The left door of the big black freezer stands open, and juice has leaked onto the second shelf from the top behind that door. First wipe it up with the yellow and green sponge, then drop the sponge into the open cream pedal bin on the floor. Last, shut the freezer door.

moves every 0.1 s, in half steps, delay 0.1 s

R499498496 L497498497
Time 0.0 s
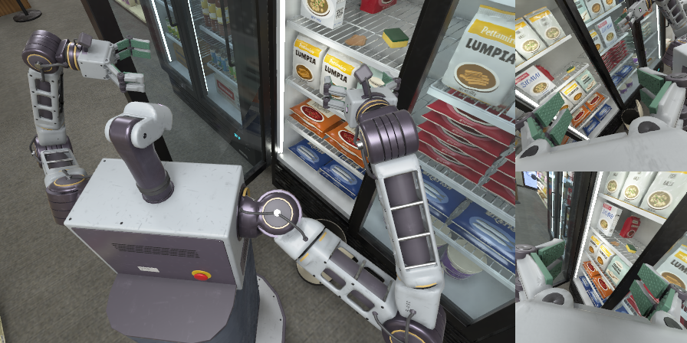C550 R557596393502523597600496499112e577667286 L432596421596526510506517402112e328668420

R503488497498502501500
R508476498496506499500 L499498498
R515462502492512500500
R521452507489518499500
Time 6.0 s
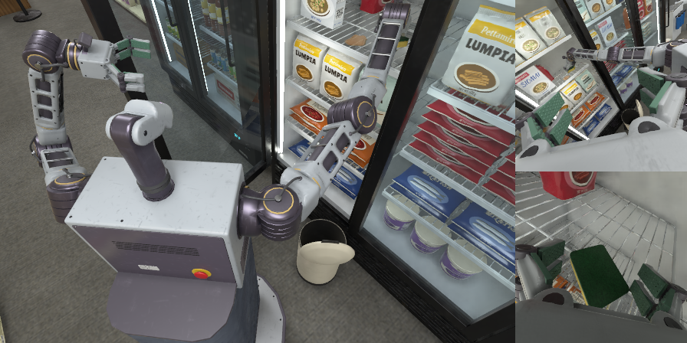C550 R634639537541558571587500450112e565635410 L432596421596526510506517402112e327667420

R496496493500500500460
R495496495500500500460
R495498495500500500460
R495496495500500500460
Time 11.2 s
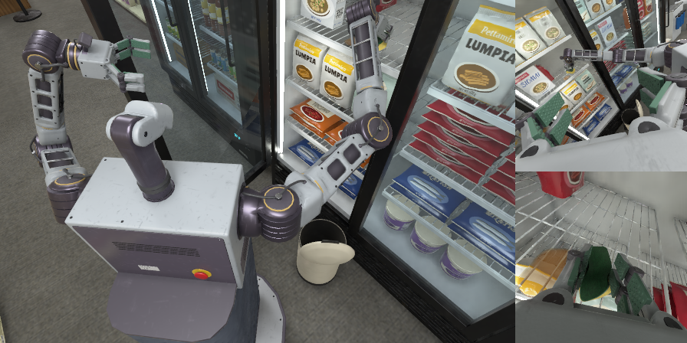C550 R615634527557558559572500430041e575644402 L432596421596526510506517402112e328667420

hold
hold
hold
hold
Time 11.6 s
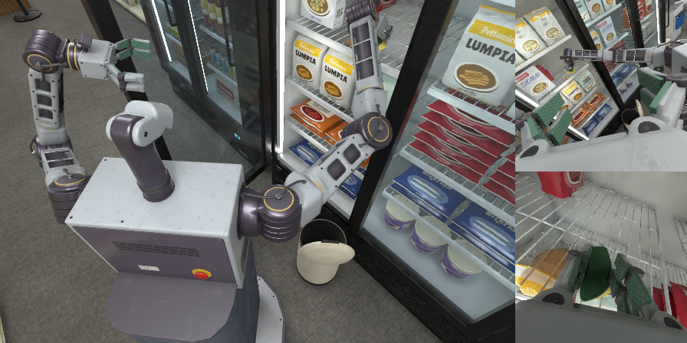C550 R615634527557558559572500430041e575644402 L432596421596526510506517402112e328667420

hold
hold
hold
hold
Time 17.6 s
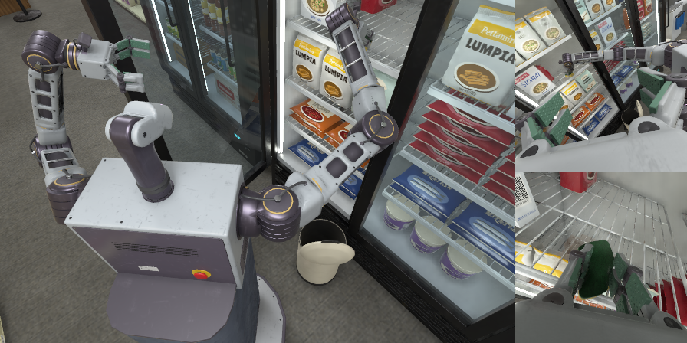C550 R601638525557557559572501430037e577641399 L432596421596526510506517402112e328667420

R529452422
R518452435
R509464456
R503480479
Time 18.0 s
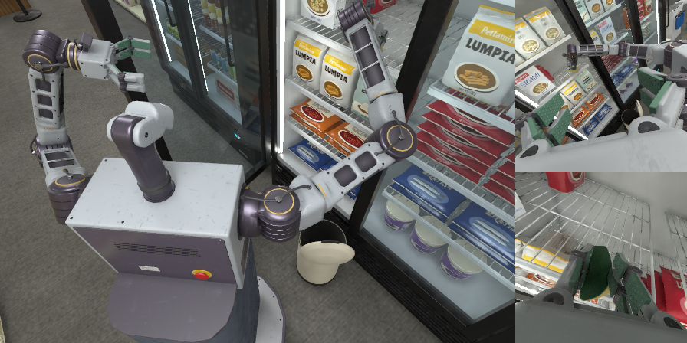C550 R607630511557558559572500430036e585641388 L432596421596526510506517402112e328667420

hold
hold
hold
hold
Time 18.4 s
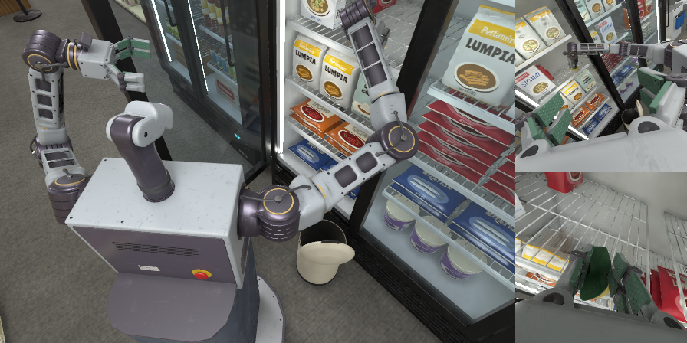C550 R607629510557558558572500430036e586640387 L432596421596526510506517402112e328667420

hold
hold
hold
hold
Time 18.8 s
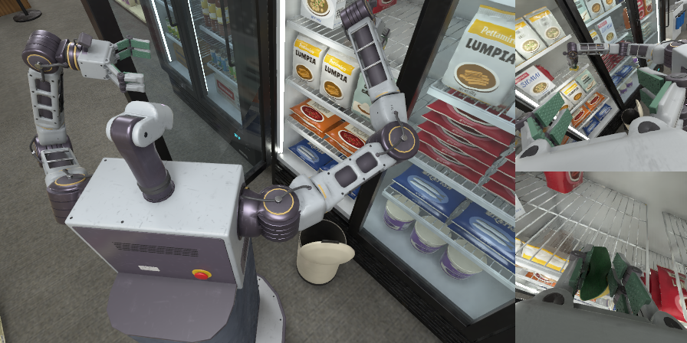C550 R607629510557558558571500430036e586640387 L432596421596526510506517402112e328667420

hold
hold
hold
hold
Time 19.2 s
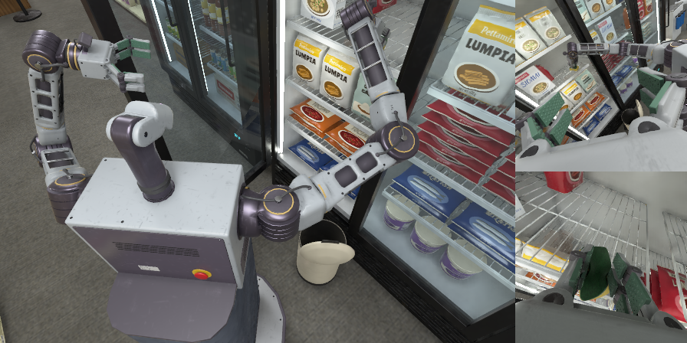C550 R607629510557558558572500430036e586640387 L432596421596526510506517402112e328667420

R491494488
R480490479
R468484465
R456484454
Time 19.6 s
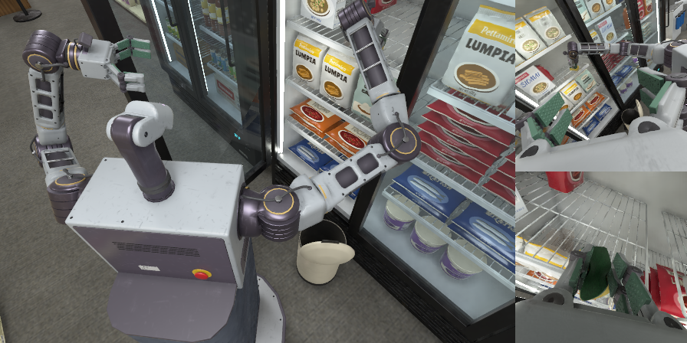C550 R604628507557558558572500430036e587640386 L432596421596526510506517402112e328667420

R449492443498498501500
R446508440496496499500
R454534444494494500500
R464558452492492500500
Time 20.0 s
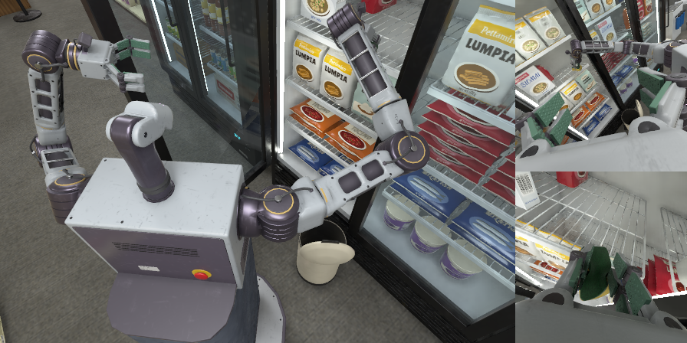C550 R594628496556559559573499432036e590641380 L432596421596526510506517402112e328667420

R477582461490490501500
R482598465490488501500
R485606469490486501500
R485604469490486501500
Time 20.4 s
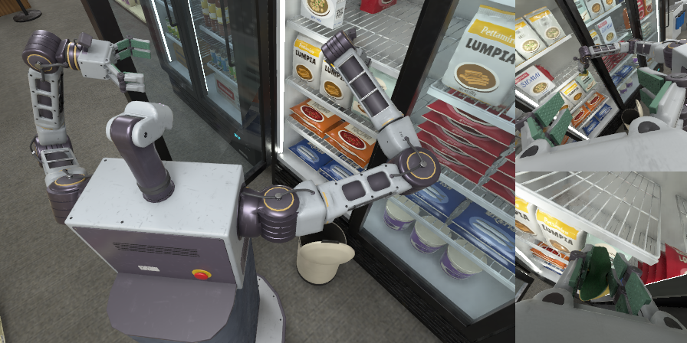C550 R589647489551562559578495438036e595646369 L432596421596526510506517402112e328667420

R485604467488488501500
R485604467488488501500 L495498497500500500488
R485604469490486501500 L487500499498502501500
R485604469490486501500 L476502502497504503460
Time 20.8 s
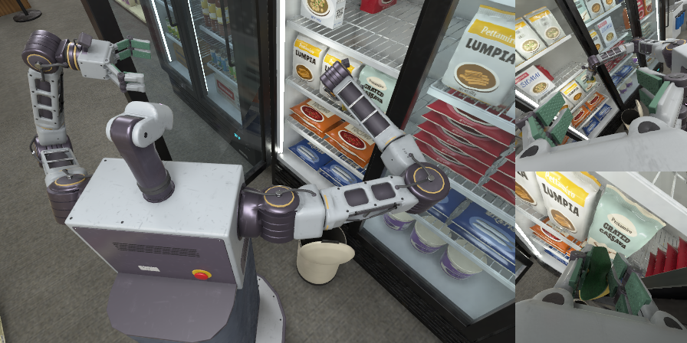C550 R586669482546567559584490446036e598649359 L432596421596526510506517402106e328667420

R485602467489486499500 L456504506493506506467
R483602467489488499500 L438506508488508509460
R483602469490488501500 L420512511483510513460
R483604469490486501500 L405514515481512515460
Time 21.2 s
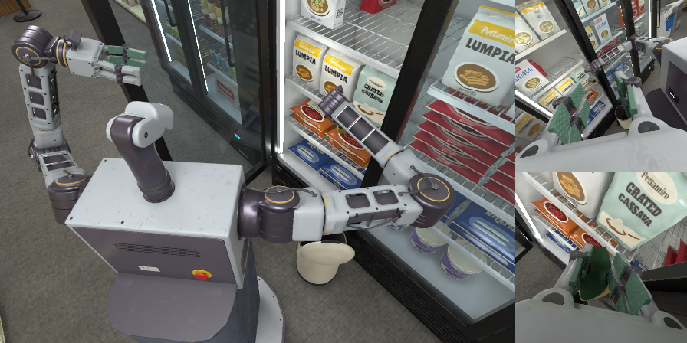C550 R583692476541571558588486455036e599651351 L422597423595532504500510401045e326670418

R485604469490486501500 L396518520481514515464
R487604466490488501500 L395518524481514515500e490508486
R489602468490488503500 L399520533484508510500
R490604470490488503500 L406524542489502505500
